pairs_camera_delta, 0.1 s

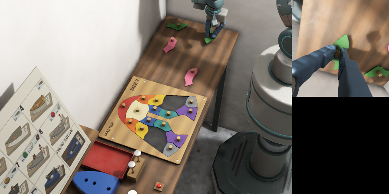R 290 -288 1875, -1 61 79, -95 -26 19, 13. Camera 1336, -5 -63 -78

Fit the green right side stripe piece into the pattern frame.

position x=-3 y=-4 z=-11 rotation rx=-0.2 ry=-1.1 rz=-1.4 grip=-4
